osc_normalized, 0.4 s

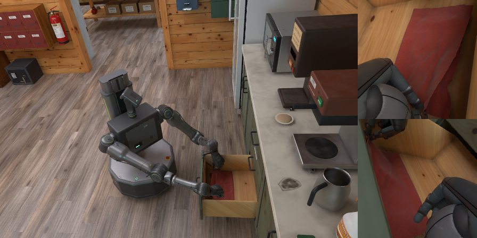R 731 189 250, 3 2 -100, 4 100 2, 17, tips 18 31 148, 18 80 149, 8 52 89, -12 48 78, -25 47 71. L 514 392 223, -34 2 -94, -94 -3 34, 0, tips 18 -46 149, 20 -63 150, 8 -54 75, -12 -51 66, -26 -50 60. Camera 1554 -623 1947, -64 44 -63, 63 77 -10

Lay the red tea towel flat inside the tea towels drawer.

[0.005, -0.001, 0.202, 0.000, 0.000, 0.000, 0.70, 0.000, 0.000, 0.000, 0.000, 0.000, 0.000, 0.000, 0.000, 0.000, 0.000, 0.000, 0.000, 0.000, 0.000, 0.000, -0.003, -0.002, 0.001, 0.000, 0.000, 0.000, 0.99, 0.000, 0.000, 0.000, 0.000, 0.000, 0.000, 0.000, 0.000, 0.000, 0.000, 0.000, 0.000, 0.000, 0.000, 0.000]
